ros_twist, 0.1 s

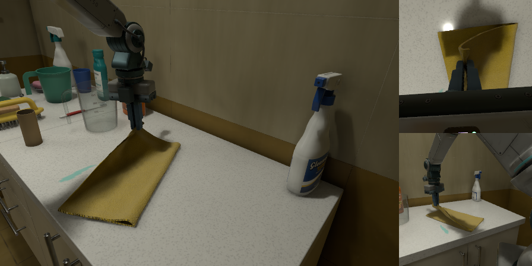R 537 -339 78, -2 -5 -100, -29 -96 5, 5. Camera -106 -457 372, 89 -8 -44, -7 -100 4

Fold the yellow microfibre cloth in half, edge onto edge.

twist: {linear: {x: 0.001, y: 0.001, z: 0.000}, angular: {x: -0.02, y: 0.04, z: 0.08}}
gripper: {position: 0.006}
